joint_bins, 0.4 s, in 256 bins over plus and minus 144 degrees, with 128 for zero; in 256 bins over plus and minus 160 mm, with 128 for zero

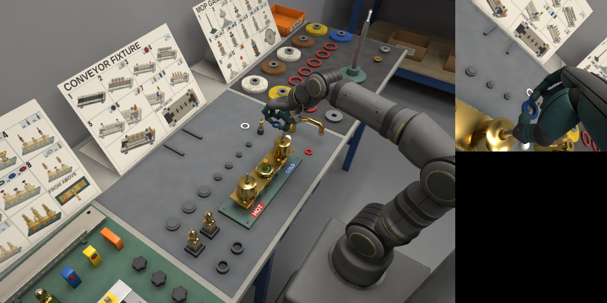R joints 11 -22 -9 117 4 48 -12, 395 -105 147, 1 0 -100, 98 -18 1, 11, tips 15 22 91, 15 55 92, 5 37 56. Torso joints 353. Base. Camera 85 541 779, 41 -56 -72, -81 -59 -1

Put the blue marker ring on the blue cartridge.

128 126 128 130 128 128 128 24 128 128 128 128 128 128 128 128 128 128 128 128 128
